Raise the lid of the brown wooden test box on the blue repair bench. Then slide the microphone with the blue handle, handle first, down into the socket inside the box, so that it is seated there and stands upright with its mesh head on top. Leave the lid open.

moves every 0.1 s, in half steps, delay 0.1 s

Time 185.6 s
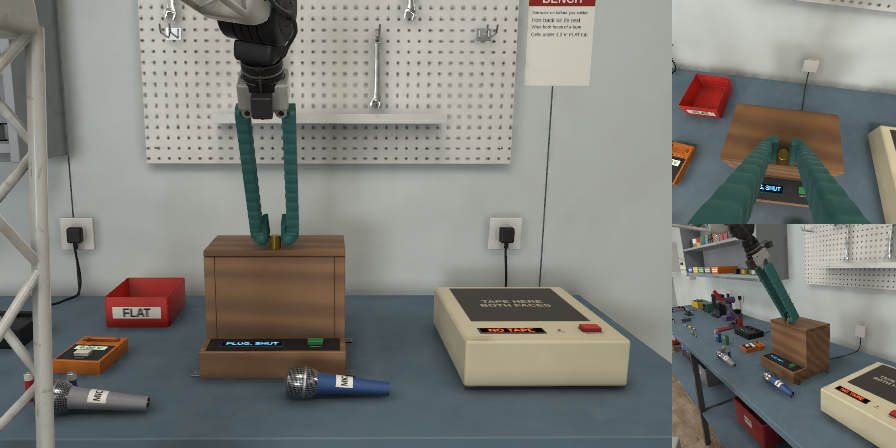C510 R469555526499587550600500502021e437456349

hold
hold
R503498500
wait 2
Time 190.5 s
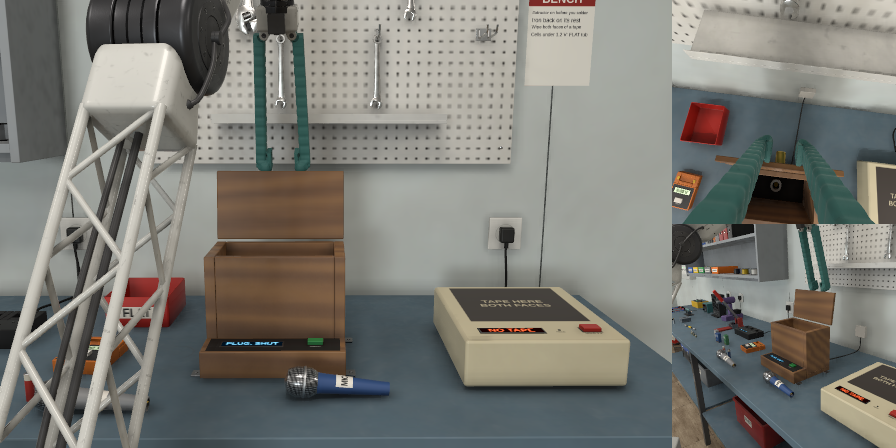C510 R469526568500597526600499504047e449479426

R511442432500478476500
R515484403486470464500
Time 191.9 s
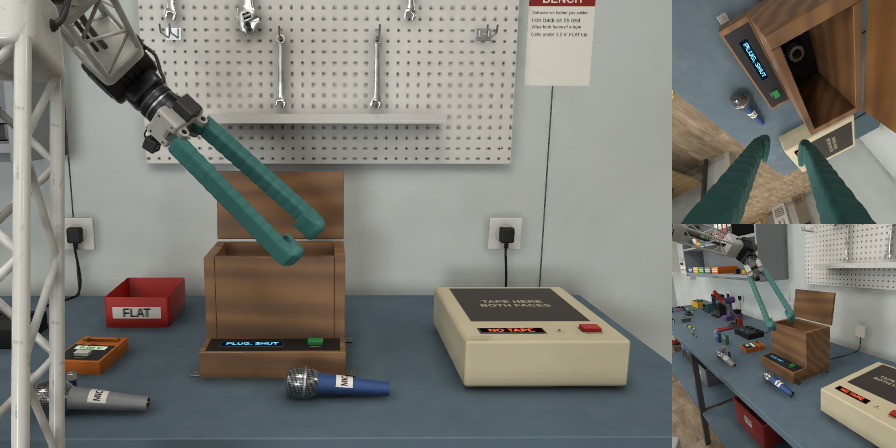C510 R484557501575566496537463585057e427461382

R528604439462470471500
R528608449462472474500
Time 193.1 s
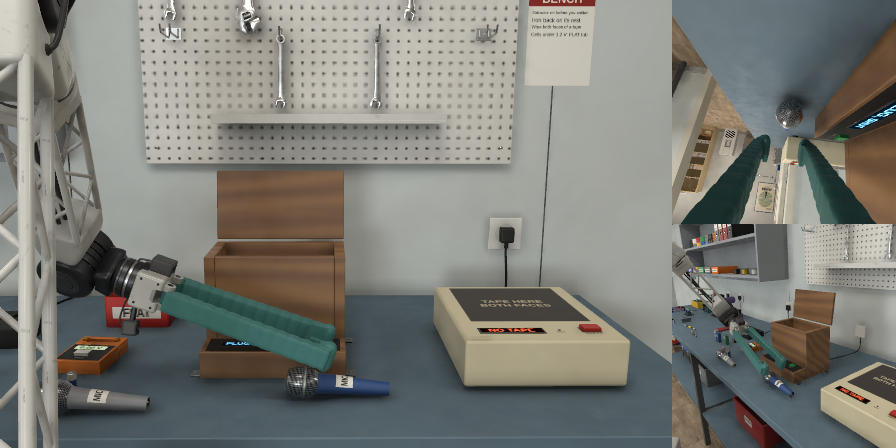C510 R494595485593535504496500600057e419465394

hold
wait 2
R507520500500500503494
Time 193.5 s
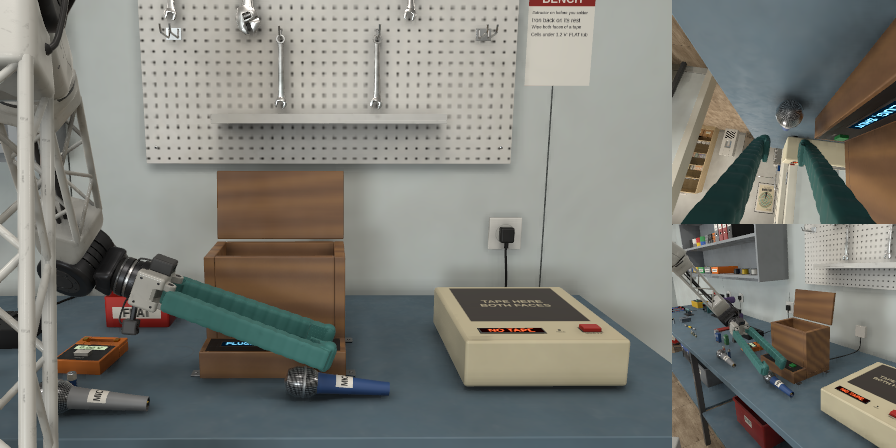C510 R494595485593536504496500600057e419465394

R516542501501500506500
R523552502500500507500
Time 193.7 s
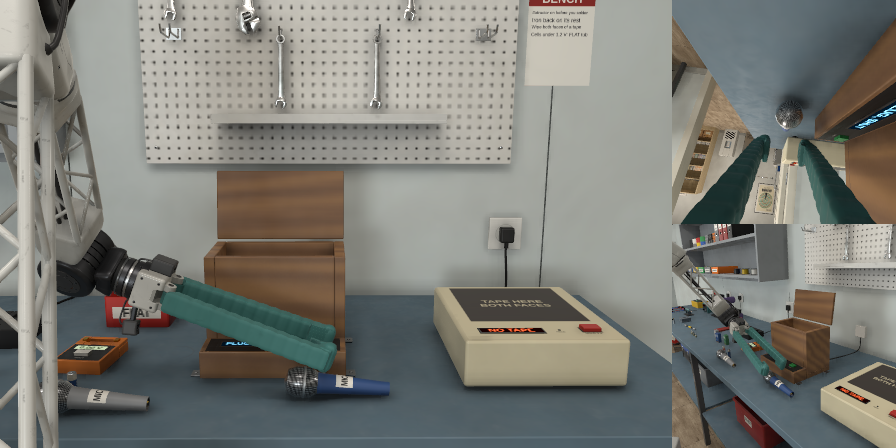C510 R494596485593536504496500600057e419465395

R522550501500500507500
R519546501500500507500
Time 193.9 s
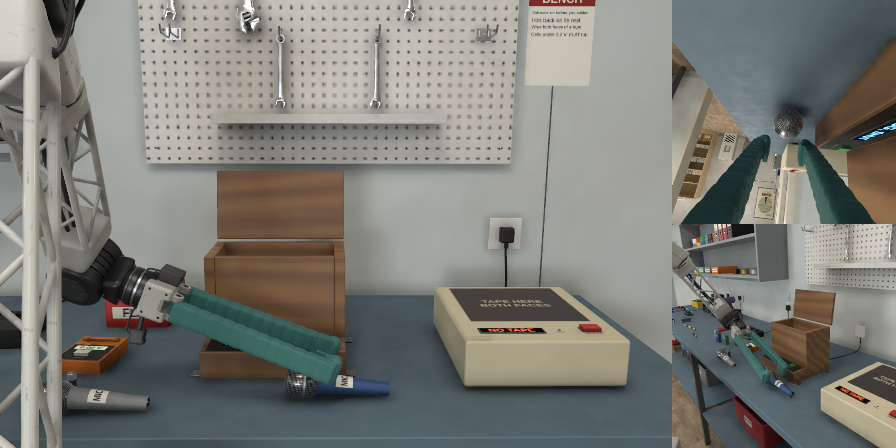C510 R497602485592538503496500600054e420466398

R516540501500500507500
R512524501
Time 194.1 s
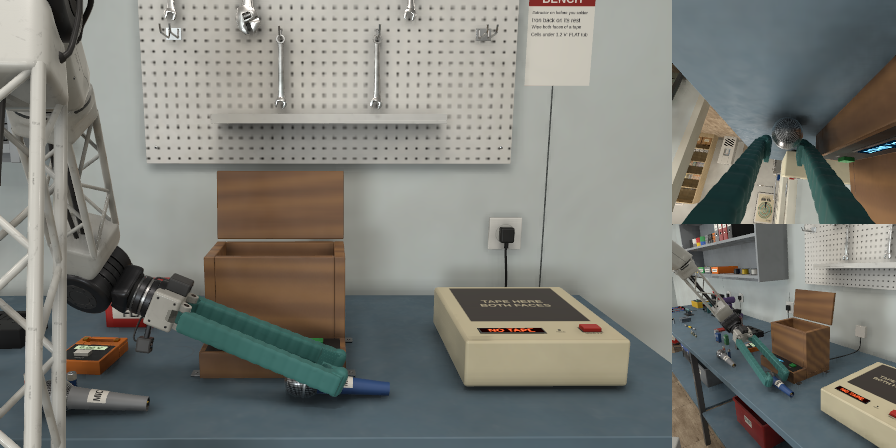C510 R499607485592540503496500600051e420467400

hold
R498500499500498503500
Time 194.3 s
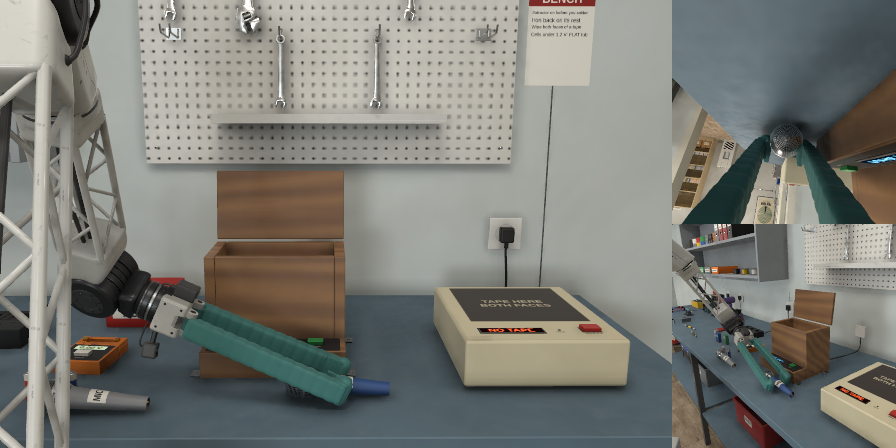C510 R500610485591541503497500600051e421467402

R500498500500498503460
R500498500502500501460
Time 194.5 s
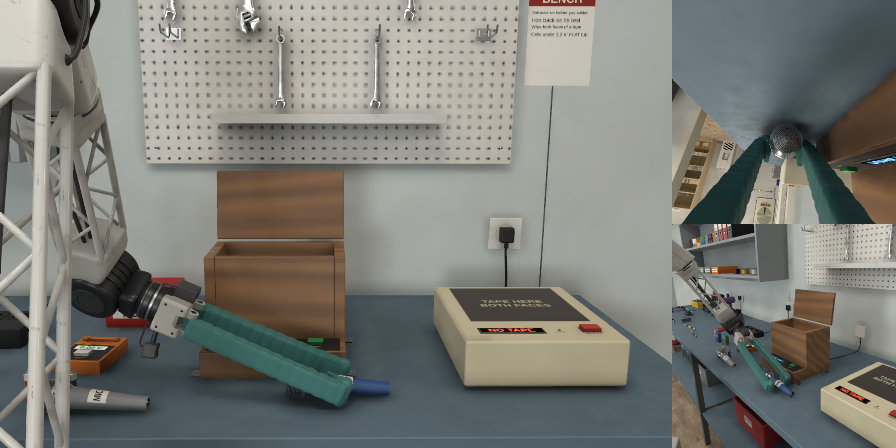C510 R500610485591542503496500600051e421467401

R500500500500500500460
hold
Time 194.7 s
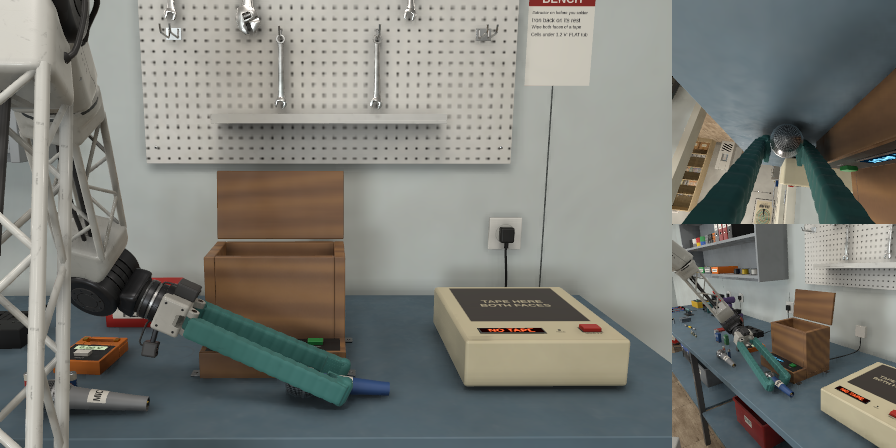C510 R500610485591542504496500600051e421467400

hold
R500500500500500500460
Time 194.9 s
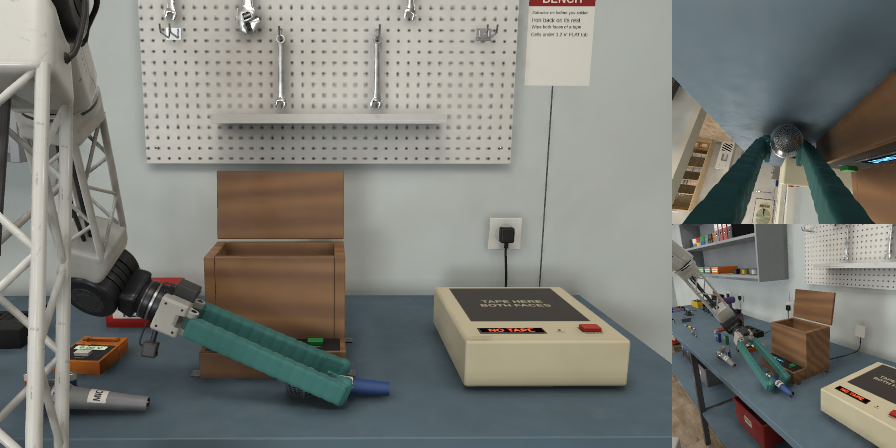C510 R500610485591542504496500600044e421467400

R500500500500500500464
hold
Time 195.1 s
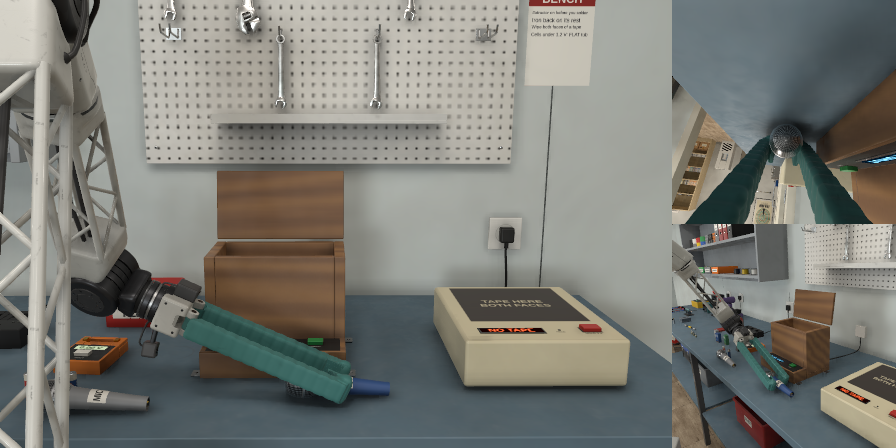C510 R500610485591542504496500600032e421467400

hold
hold
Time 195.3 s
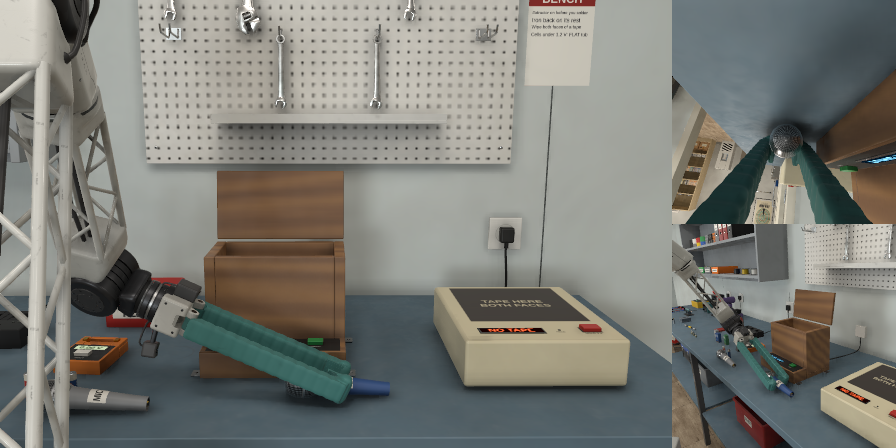C510 R500610485591542504496500600032e421467400

hold
hold
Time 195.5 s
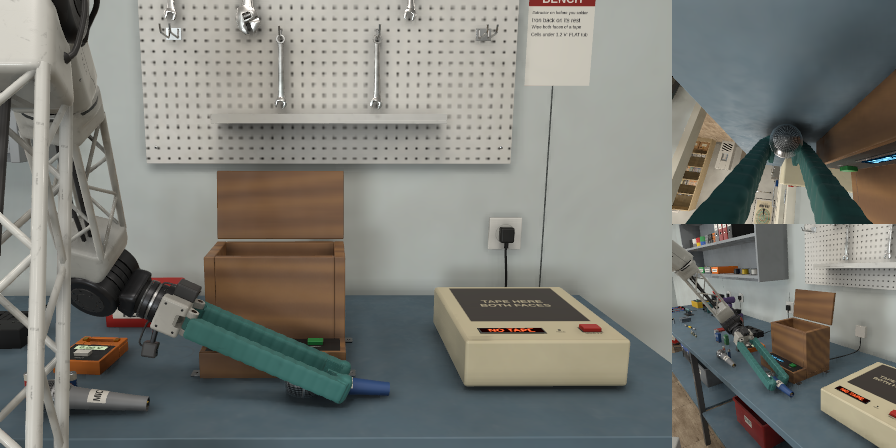C510 R500610485591542504496500600031e421467400

hold
hold
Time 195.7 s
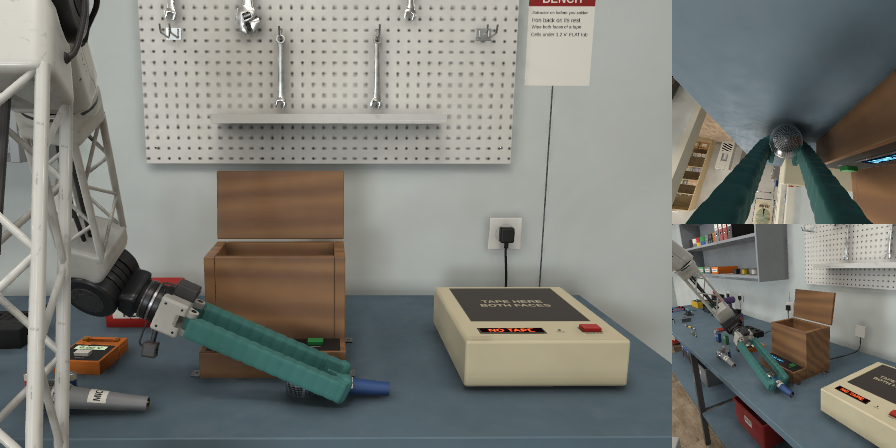C510 R500610485591542504496500600031e421467400

R500472500
R499440502500502503500
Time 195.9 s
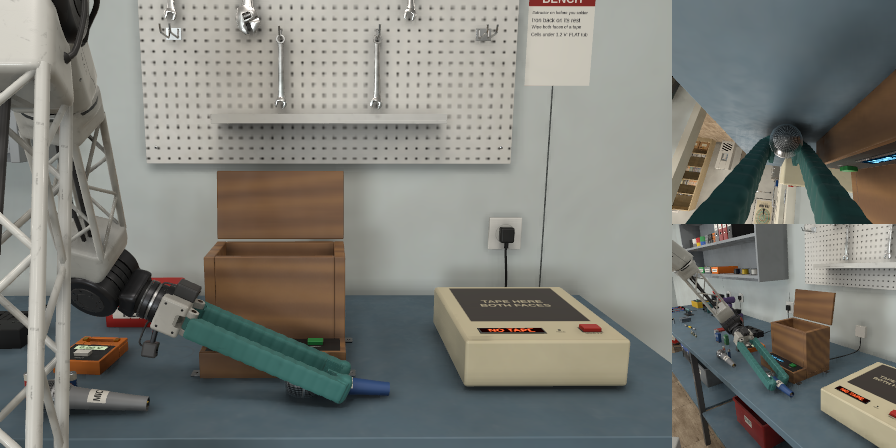C510 R500610485591542504496500600031e421467400

R492406504502504514500
R486388510503506524500
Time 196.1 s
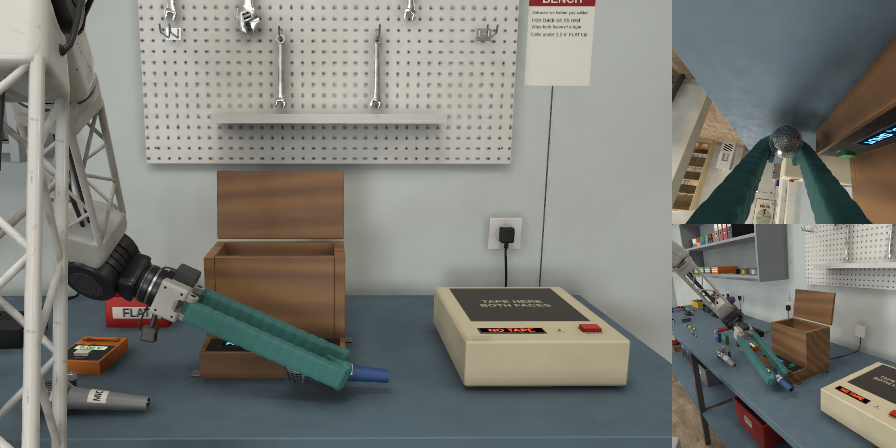C510 R499602486590544503497500600031e422465396

R480378515502504528500
R476378524504504529500
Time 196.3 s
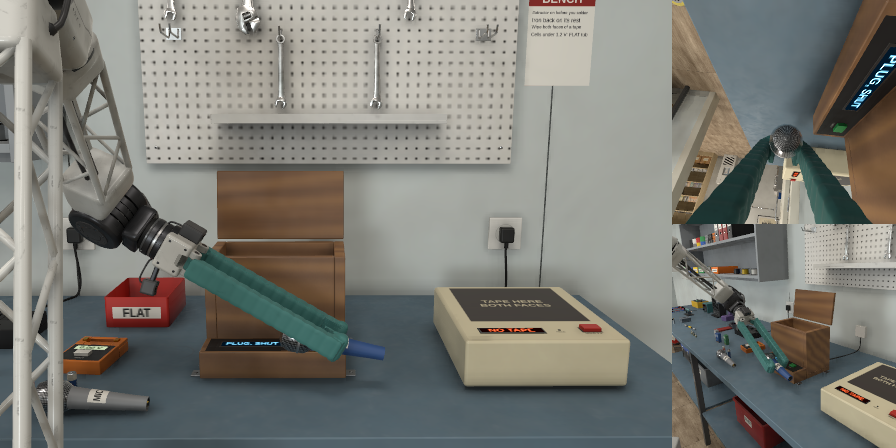C510 R498589487584554501500499600031e426461384

R470380533504502532500
R467386540505500538500
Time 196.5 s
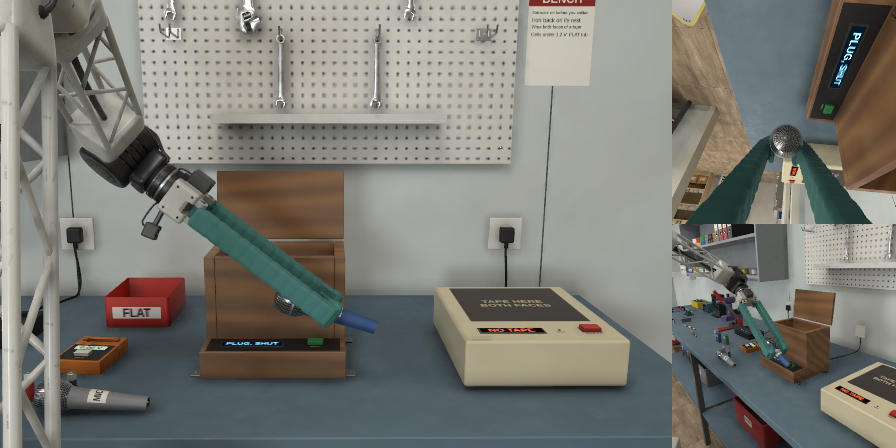C510 R494576490577564500501498600031e429459374

R463390550507500542500
R461394556508498547500
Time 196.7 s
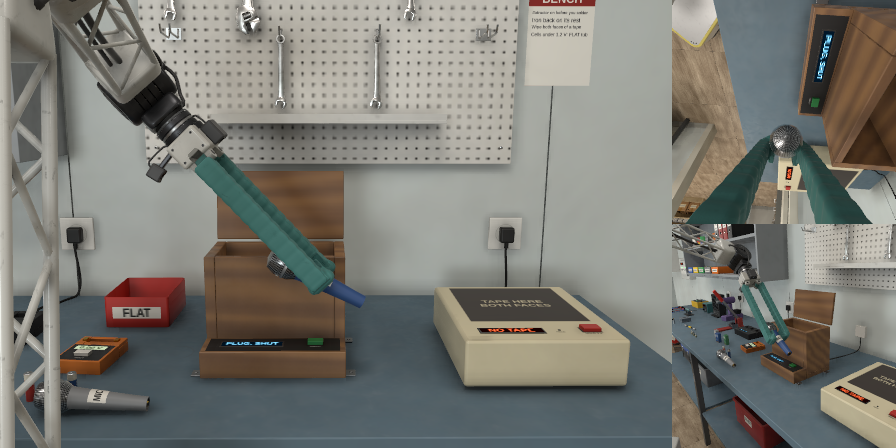C510 R491564494565576501502497600031e431458368

R457398561506496551500
R458402563505496552500
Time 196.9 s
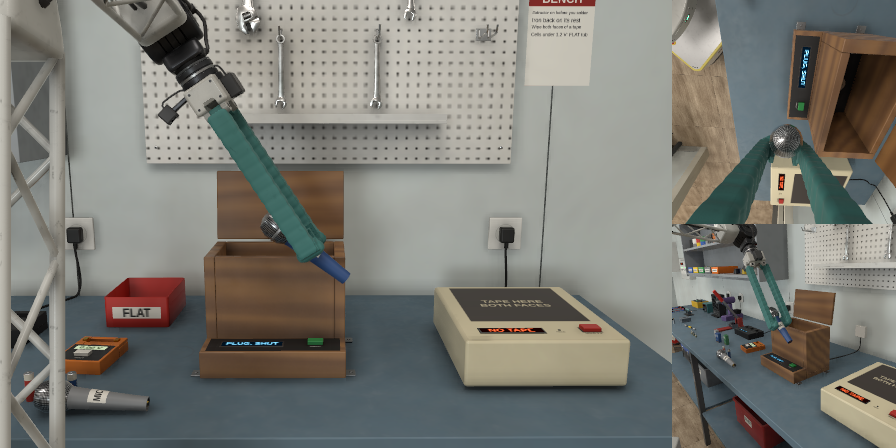C510 R486553500549587504502495600031e433458367

R459418572504496554500
R462436578501496554500
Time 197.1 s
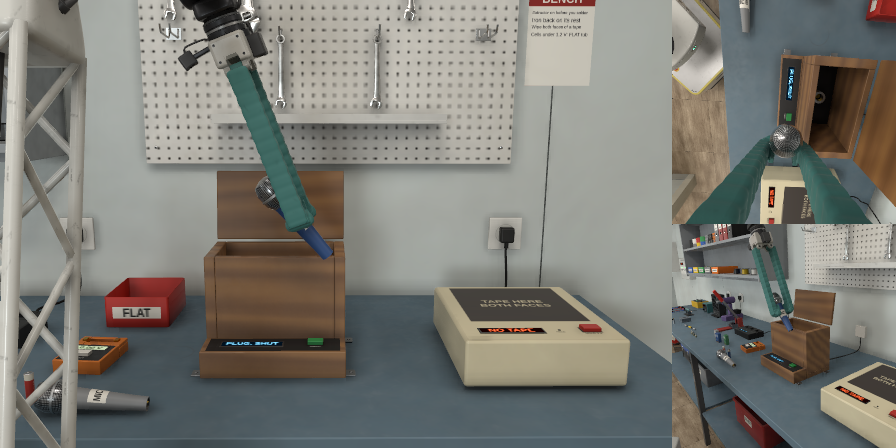C510 R481542507531595506501493600031e436459372

R464458582500494556500
R466478584501492557500
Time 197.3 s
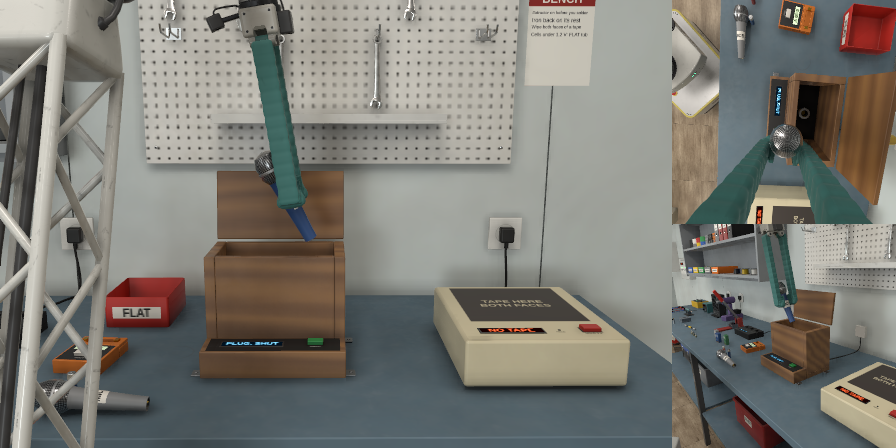C510 R477535516510599507501493600031e441461382

R471504583503492556500
R476526579501492554500
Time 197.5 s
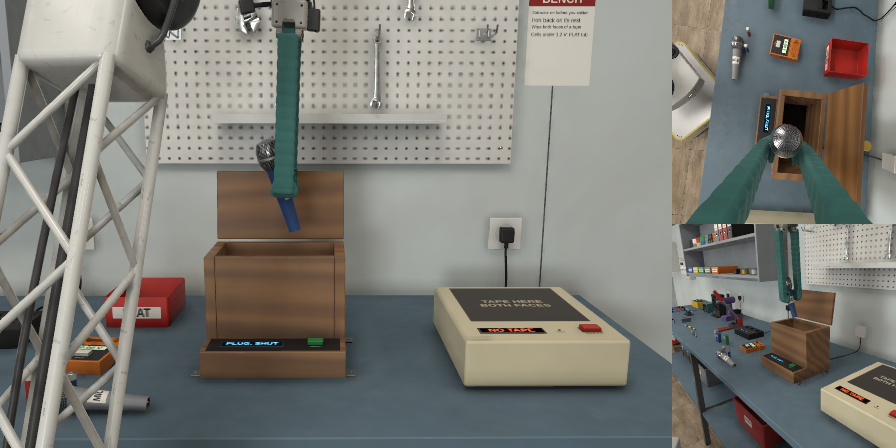C510 R473533525490599508499492600031e448465395

R485556560494496540500
R493582534488498521500
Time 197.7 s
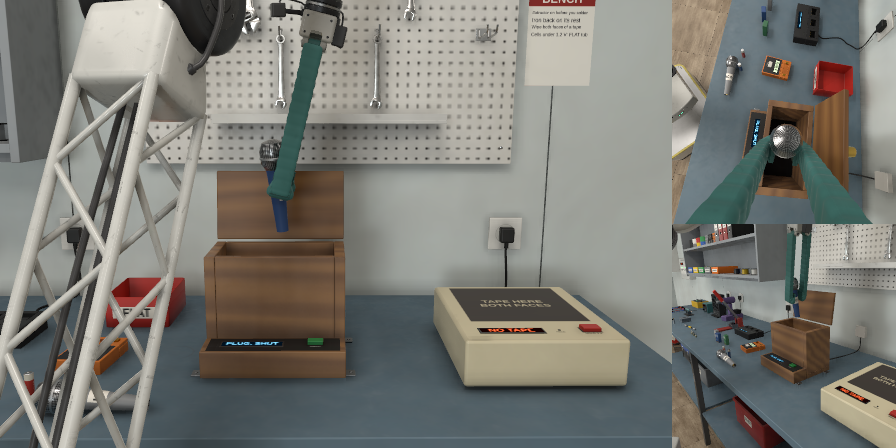C510 R471536533472596507497492600031e457470406

R496594517488500506500
R499596509490500500500
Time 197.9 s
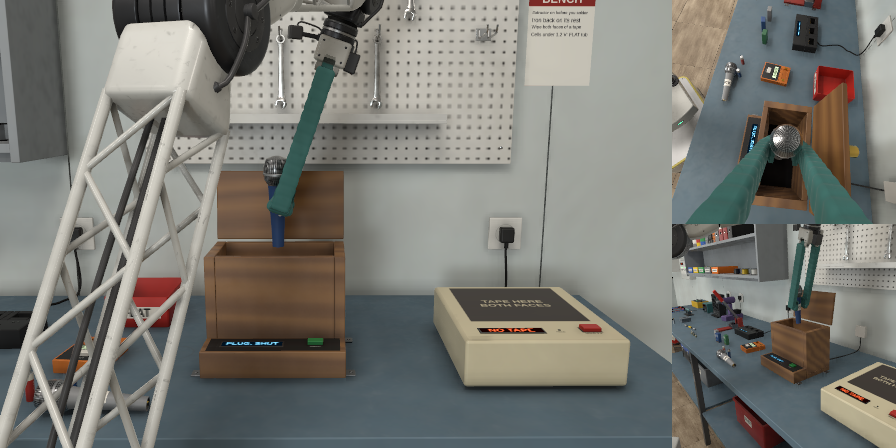C510 R471546535467594502497496600031e462474414

R500592503
R500588500
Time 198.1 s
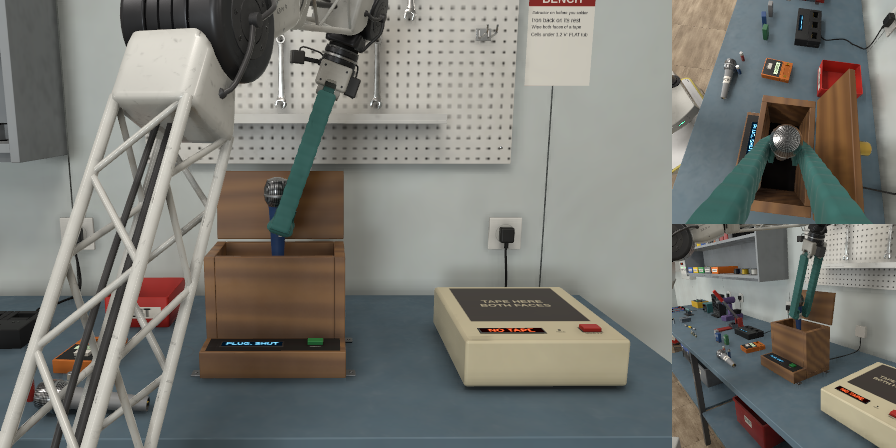C510 R470556536466594499497500600031e462476417

R501584498501502498500
R501584498
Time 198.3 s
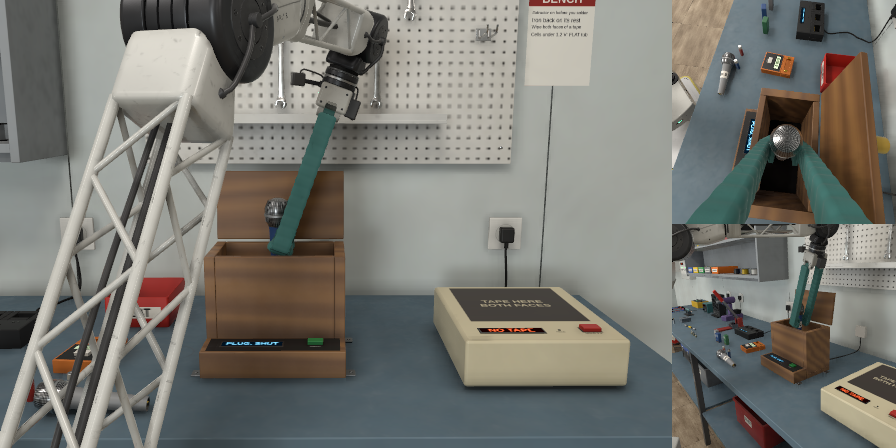C510 R470566536466594499497500600031e462476417

R501572498
R501554498
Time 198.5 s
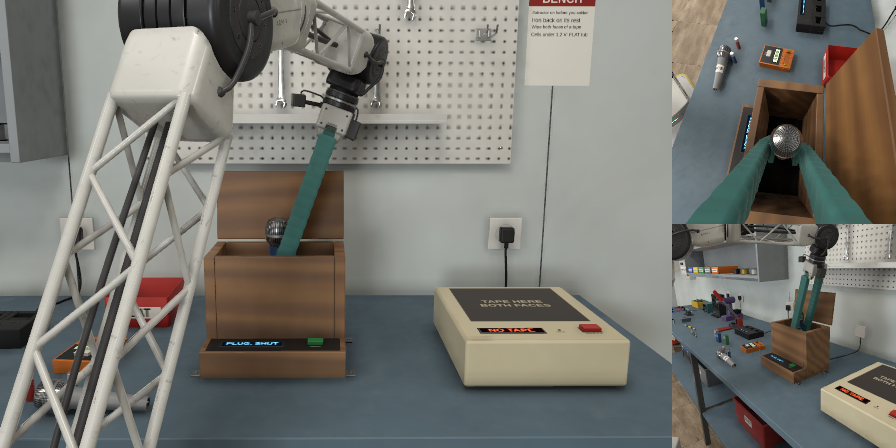C510 R470575536466594499498500600031e462476416

R501530498
R500510500
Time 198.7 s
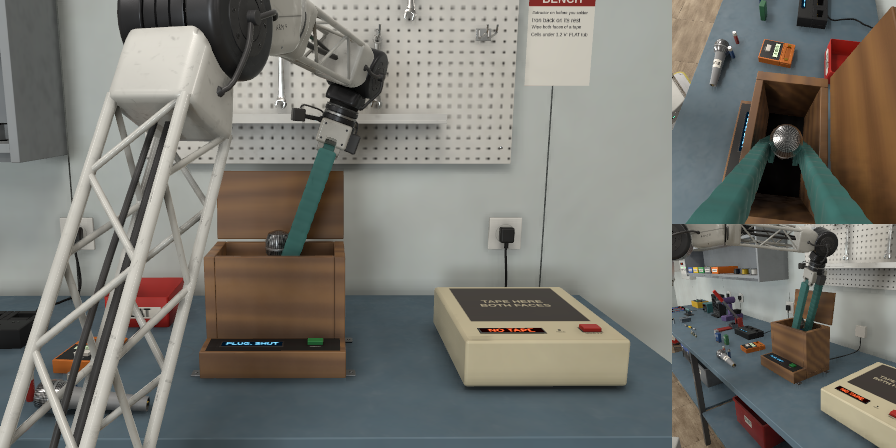C510 R471580536466594499498500600031e462475416

hold
hold
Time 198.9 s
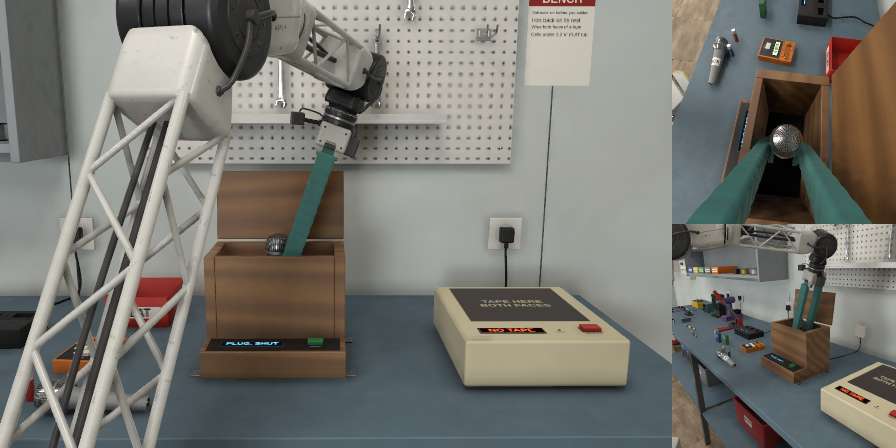C510 R471581536467594499498500600031e462475416

hold
R500502500
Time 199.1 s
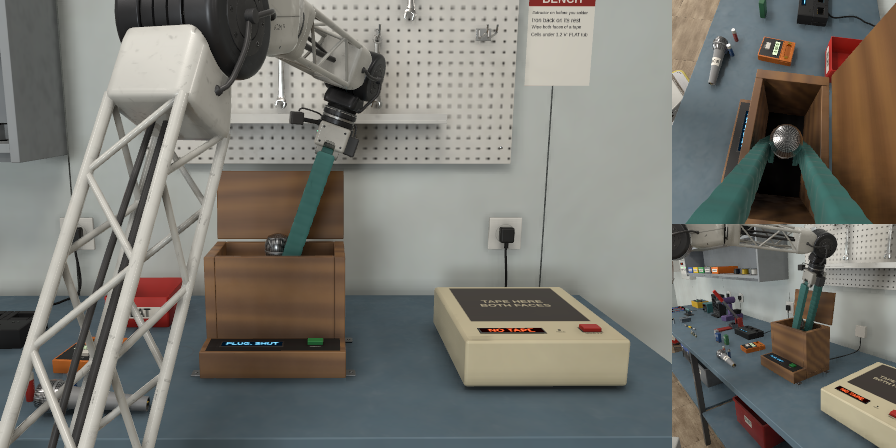C510 R470581536467594499498500600031e462475416

R500506500
R500508500
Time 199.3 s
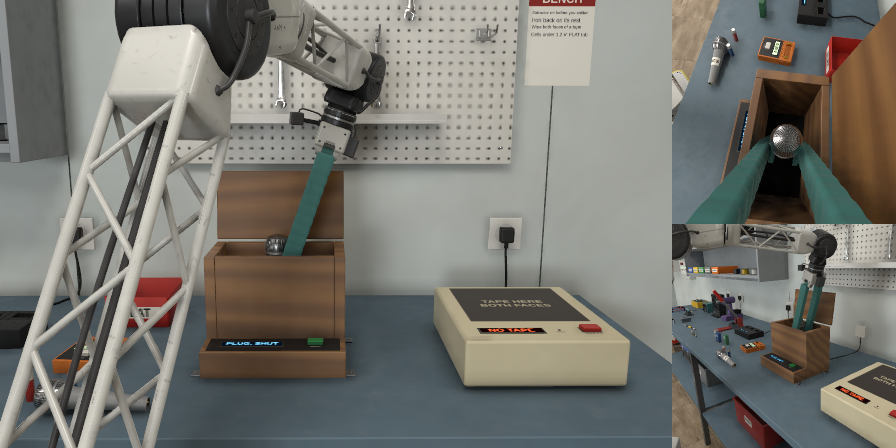C510 R470582536467594499498500600031e462475416

R500508500
R500508500
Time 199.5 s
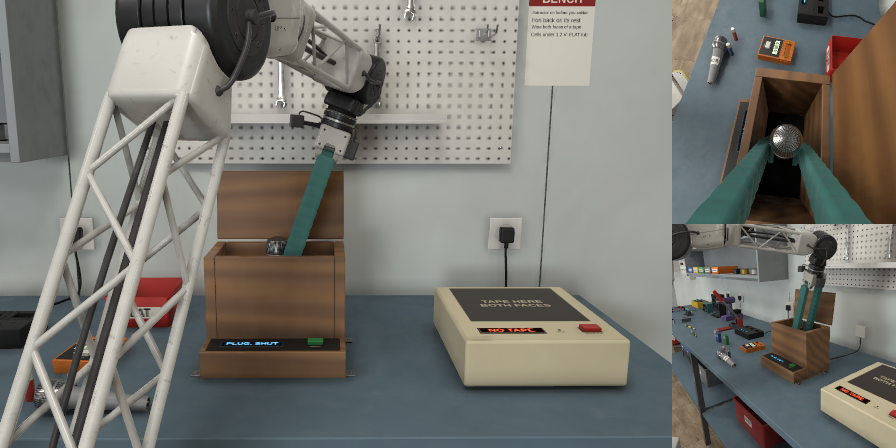C510 R470583536467594499498500600031e462475416

R500508500
R498508499
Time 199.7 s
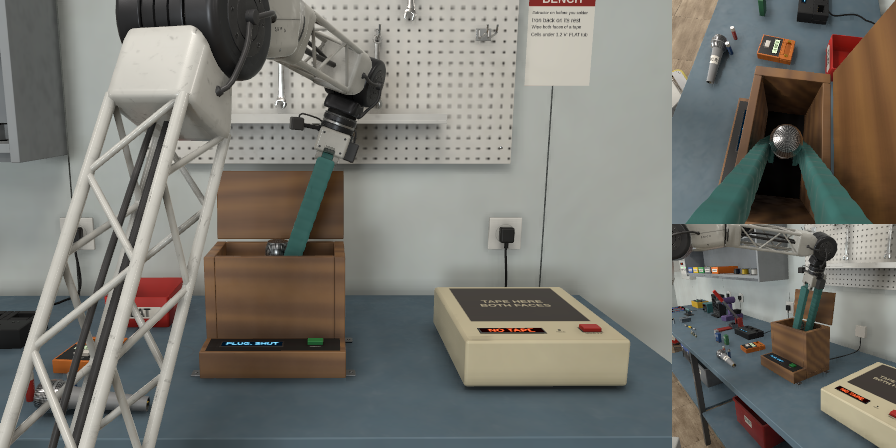C510 R470584536467594500498500600031e462475416

R500510497
R501508498
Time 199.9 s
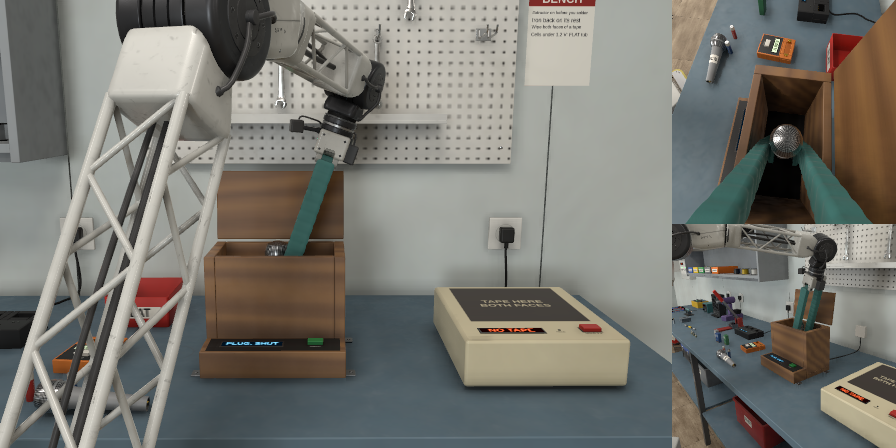C510 R470585536467594499498500600031e462475416

R502508501
R500508500
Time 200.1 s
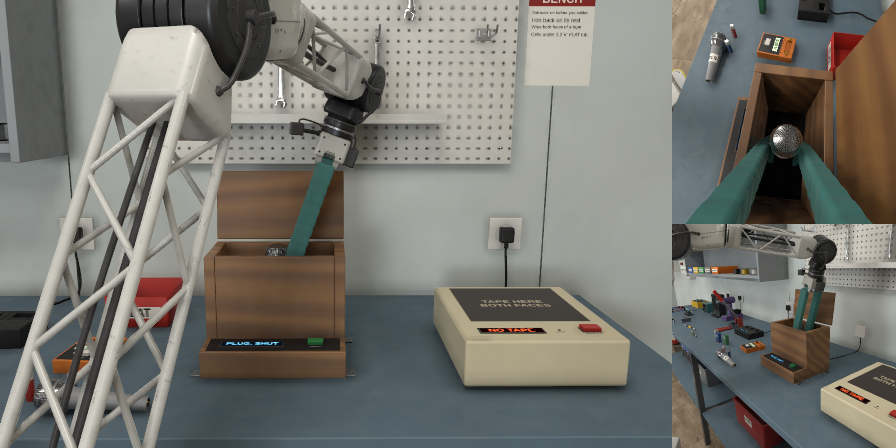C510 R470586536467594499498500600031e462475416

R500508500
R500508500
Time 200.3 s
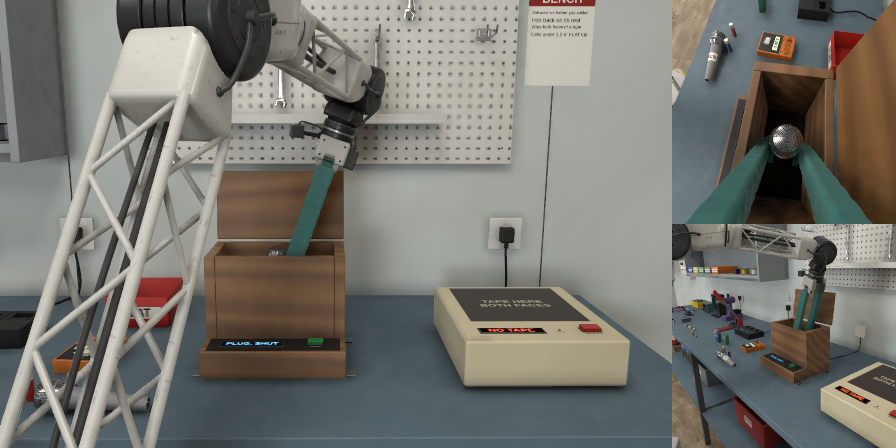C510 R470587536467594499498500600031e462476416

R500508500
R501508498
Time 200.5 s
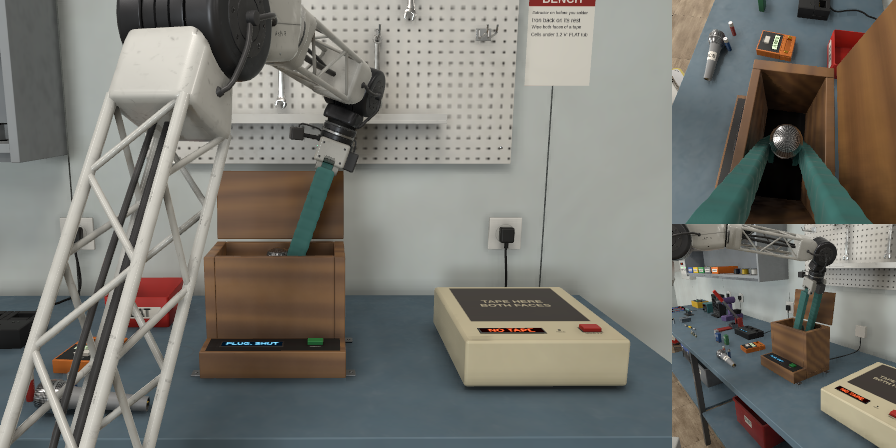C510 R470588536467594499498500600031e462476417

R501508498
R500510500
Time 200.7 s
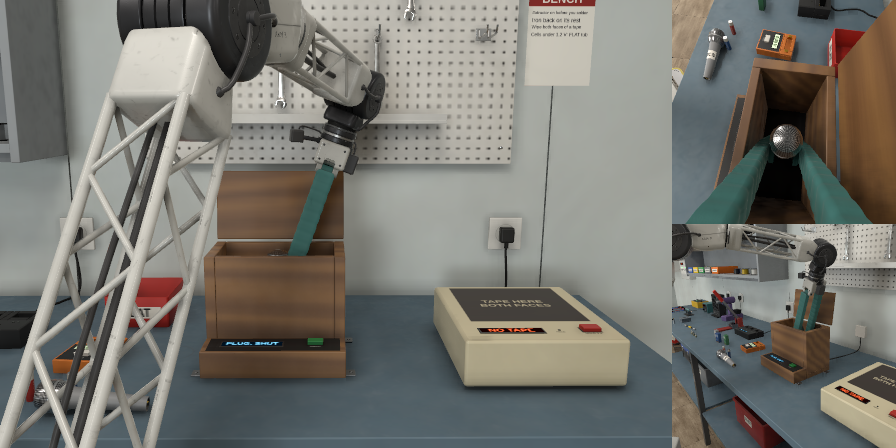C510 R470590536467594499498500600031e462476417

R500508500
R500508500
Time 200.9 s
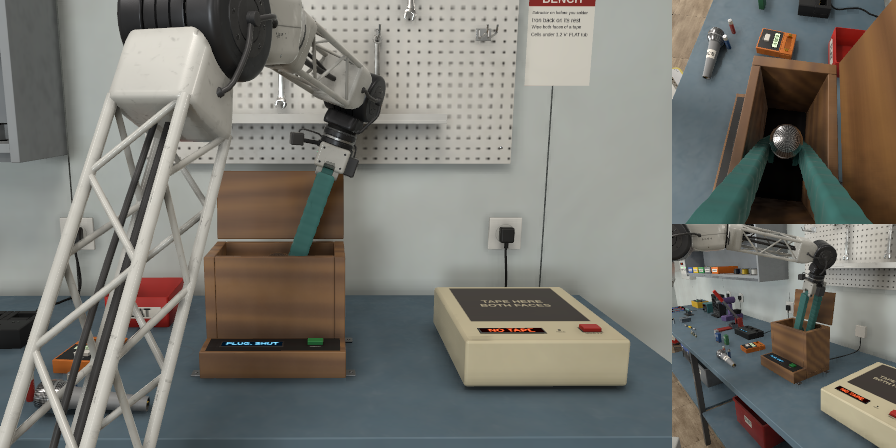C510 R470591536467594499498500600031e462476417

R501508498
hold
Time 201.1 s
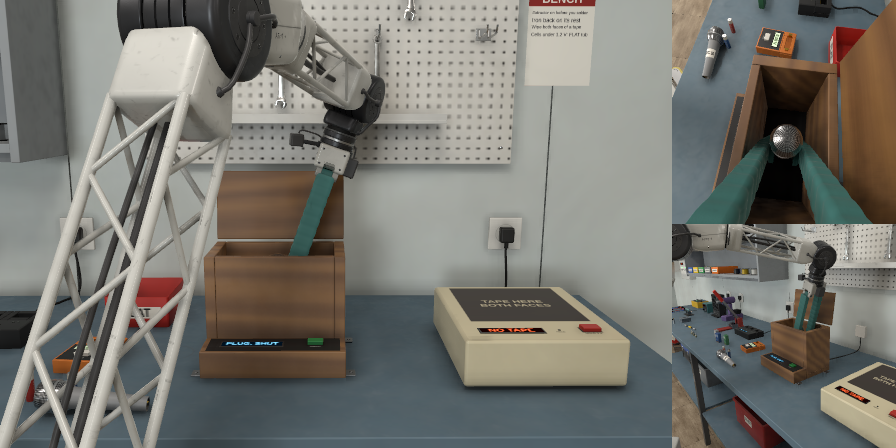C510 R470591536467594500498500600031e462476417

R500498500
hold
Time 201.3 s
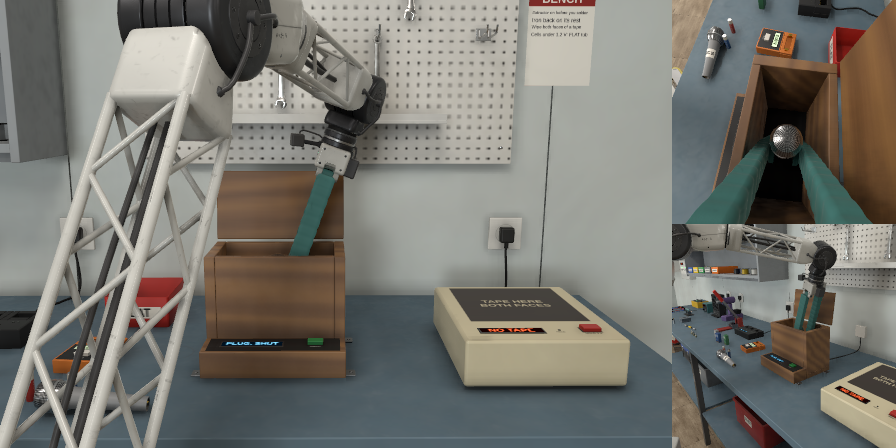C510 R470591536466594500498500600031e462476417

hold
hold
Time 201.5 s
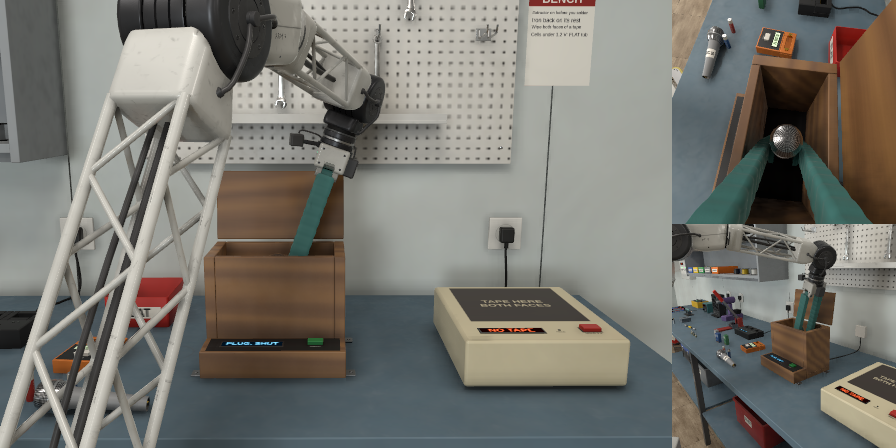C510 R470591536467594499498500600031e462476417

hold
hold
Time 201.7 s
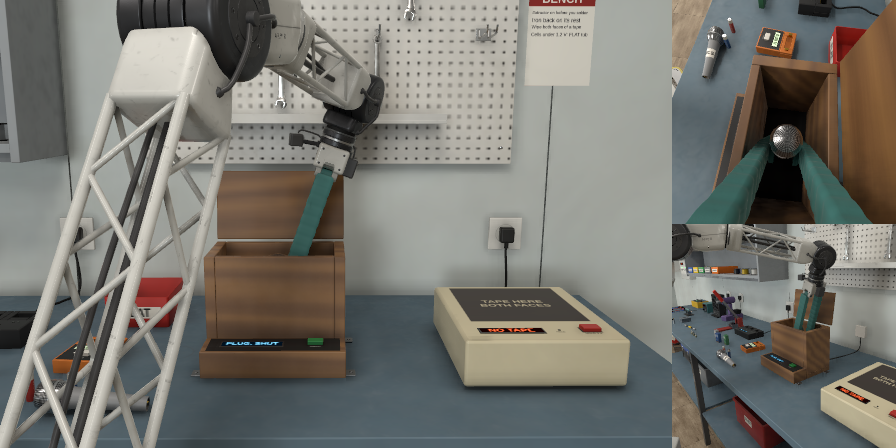C510 R470591536467594499498500600031e462476417

R500500500500500500514
R500500500500500500512
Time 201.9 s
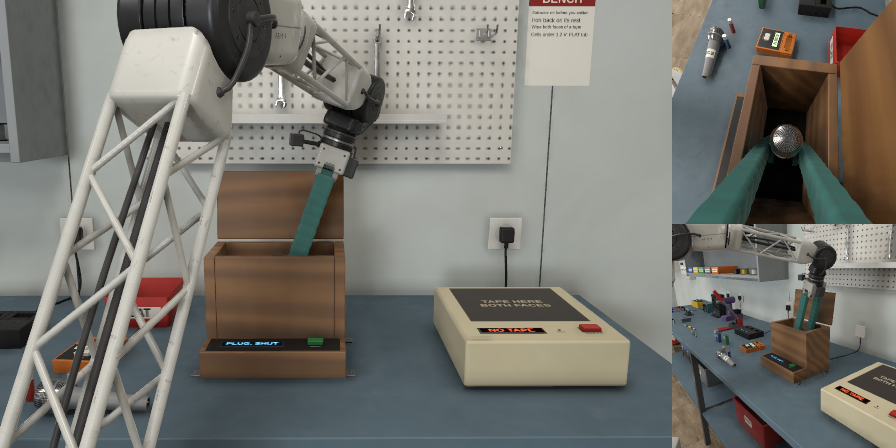C510 R470591536467594499498500600031e462476417

hold
hold
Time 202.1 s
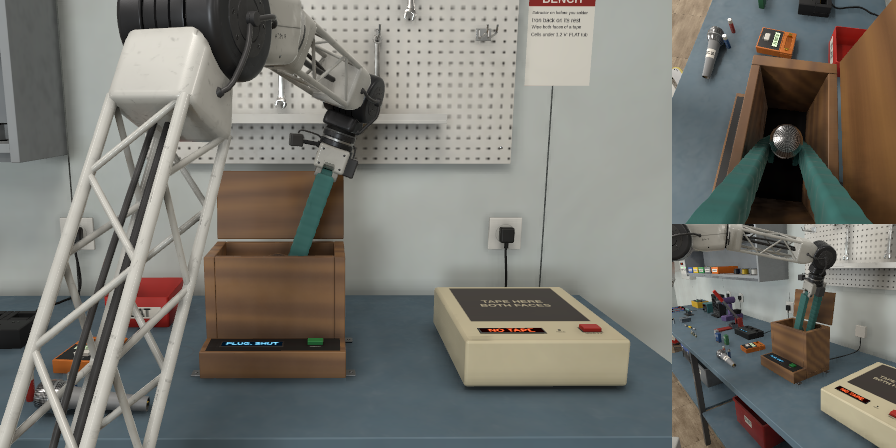C510 R470591536467594499498500600034e462476417

hold
hold
